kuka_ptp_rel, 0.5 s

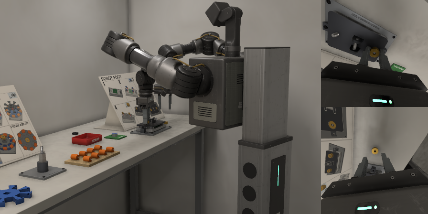R joints 114 11 -115 85 -72 25 29, 572 -122 91, 0 0 -100, -71 -70 0, 40. L joints 113 12 -112 108 -66 16 37, 481 92 58, 0 0 -100, -53 85 0, 26. Torso joints 648. Base. Camera -976 1394 430, 71 -68 -15, -69 -72 -1

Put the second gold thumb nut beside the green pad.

L: PTP_REL {A1 -1.12, A2 0.42, A3 1.71, A4 -0.49, A5 -1.97, A6 -0.25, A7 58.30}
L: GRIP(0.2)
SET_base({forward 0.1, left 0.0, turn_left -0.04})
